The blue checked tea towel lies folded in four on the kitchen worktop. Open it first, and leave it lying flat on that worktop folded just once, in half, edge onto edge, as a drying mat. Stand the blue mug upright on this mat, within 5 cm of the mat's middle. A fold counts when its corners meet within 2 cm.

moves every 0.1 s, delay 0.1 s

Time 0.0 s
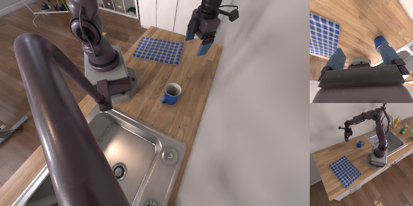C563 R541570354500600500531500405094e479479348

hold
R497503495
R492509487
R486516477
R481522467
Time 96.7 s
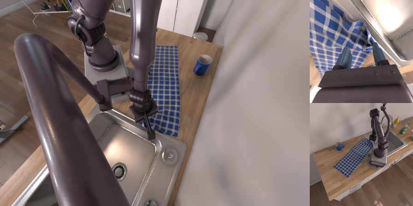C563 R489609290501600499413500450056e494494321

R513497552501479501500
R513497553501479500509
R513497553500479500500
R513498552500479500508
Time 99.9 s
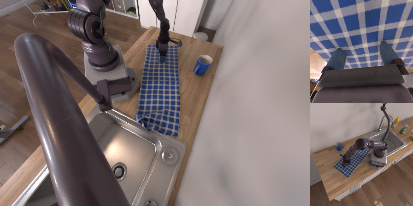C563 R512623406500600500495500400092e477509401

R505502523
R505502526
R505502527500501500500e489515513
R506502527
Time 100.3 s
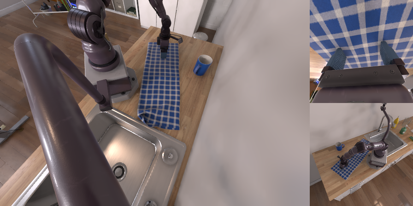C563 R514623415500600500494500400092e474512405

R506502528
R505502527500501500500
R505502524
R504500520
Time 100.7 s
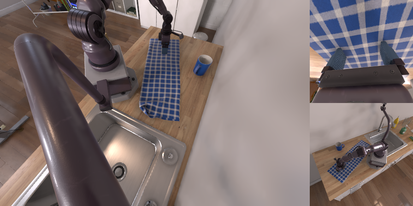C563 R517623426500600500492500400092e470518409

R502493511
R501483501
R500474490
R499471480
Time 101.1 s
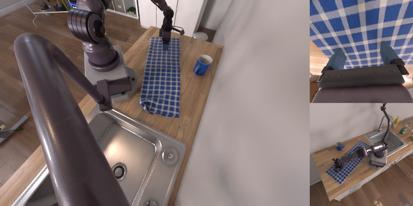C563 R518619429500600500492500400092e469518409

R499481465
R498493453
R497500448e510481483
R497500447
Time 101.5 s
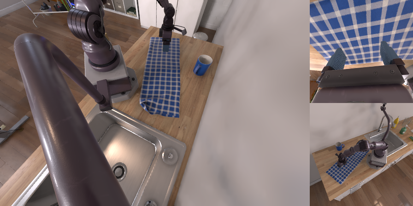C563 R517612413500600500492500400092e470507403

R497501446
R497501447
R497500447
R497500447
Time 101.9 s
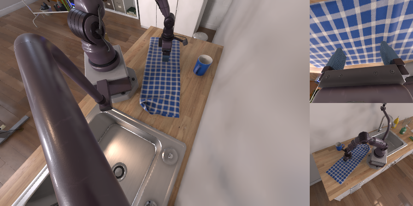C563 R516613391500600500492500400092e477499394

R497500447500501500500
R497501447e522492467
R497501447e521494465
R497501447
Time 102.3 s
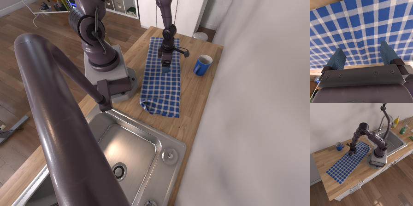C563 R514613368500600501491501400092e487495379

R497500449
R497500454
R498500465
R498501477
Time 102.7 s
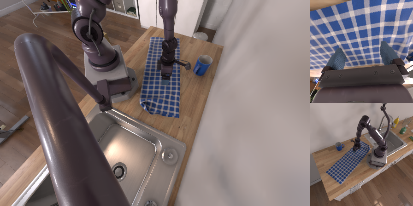C563 R513613347500600501491501400092e495492362

R499501488
R500500495
R500500498
hold
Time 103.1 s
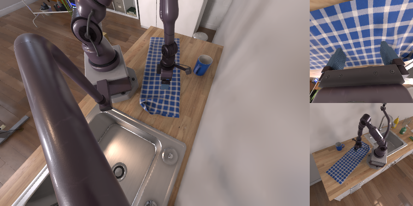C563 R513613343500600500491500400092e496492356

R500500500
hold
R500501501
R500509502500501500500
R499518504
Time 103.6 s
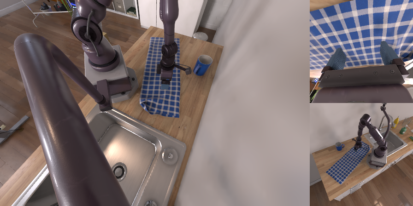C563 R513613343500600500491500400092e496492356

R499521505500501500500
R499519504500501500500
R500515502
R501511501
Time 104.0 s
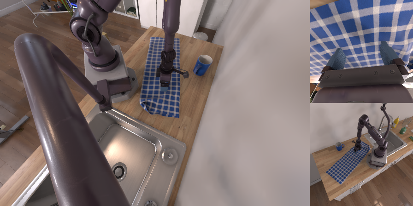C563 R513622344500600500490500401092e502498350

R507506500500498500500
R514501499500496500500
R519502499500495500500
R519502499500494500500
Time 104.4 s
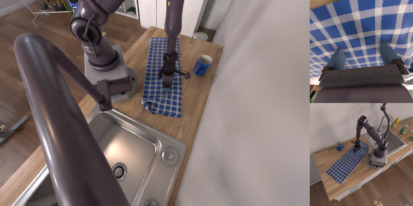C563 R516624344500600500493500400092e504501351

R518502499500494500500
R516500499500495500500
R510492500
R503482498500499500490
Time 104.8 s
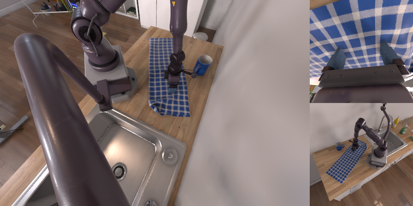C563 R523623344500600500501500400092e505503358

R495474489
R488473478500500500478e484478492
R481482466e489482477
R475492458500500500486e495488463
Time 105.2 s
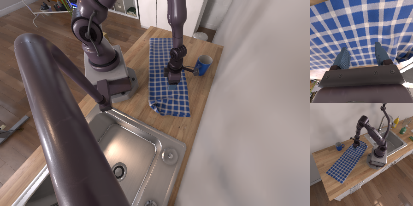C563 R520613338500600500501500400066e499496358

R473497455e496491456
R474497458500500500494e494493459
R480498468
R487499479
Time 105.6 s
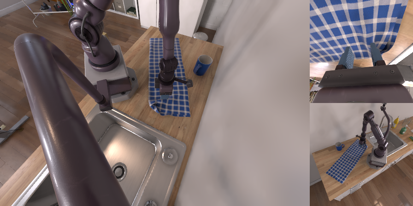C563 R509611319500600500501500400046e497492341

R493500489
R498500495
R500500498
hold
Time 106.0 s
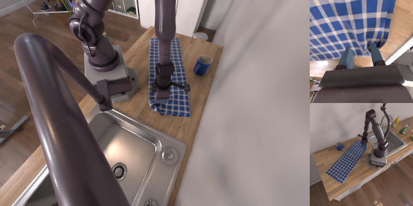C563 R507611315500600500501500400046e495491335

hold
hold
R491502497499495500497
R482504494498491500494
R478507493497491500500
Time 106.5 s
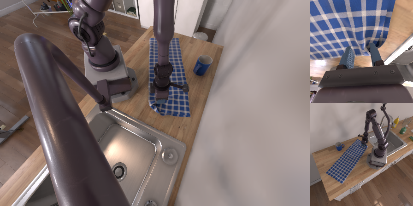C563 R504612314500600499506499400040e495491334

R480510493497492500500
R488512496498495500500
R496513499500498500500
R500512500
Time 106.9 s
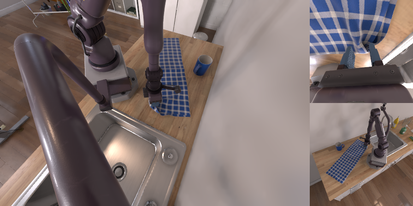C563 R498616312500600496515496401040e492492320

R500511500
R500511500
R500511500
R500510500
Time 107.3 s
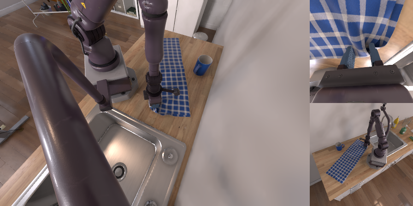C563 R498621312500600496515496401040e493497313

R500511502
R500508500
hold
hold
